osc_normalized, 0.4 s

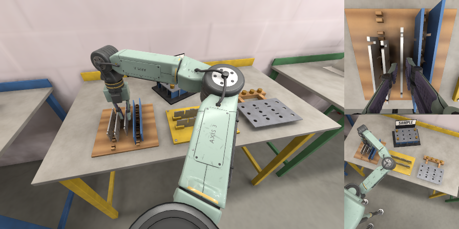R 674 224 905, 0 0 -100, 22 -97 0, 18. Base. Camera 239 2 1320, 73 2 -68, 3 -100 0

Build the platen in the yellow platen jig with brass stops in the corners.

[0.001, 0.001, -0.040, 0.000, 0.000, 0.000, 0.70, 0.000, 0.000, 0.000]
